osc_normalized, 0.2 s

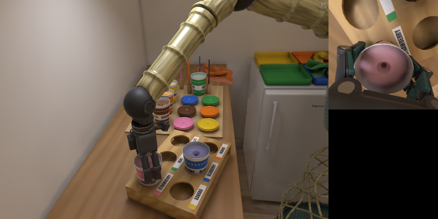R 772 308 903, 0 0 -100, -50 86 -1, 82. Camera 555 854 1438, 23 -84 -49, -97 -22 -8

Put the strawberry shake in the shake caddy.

[-0.006, 0.013, 0.001, 0.003, 0.001, 0.018, -0.41]
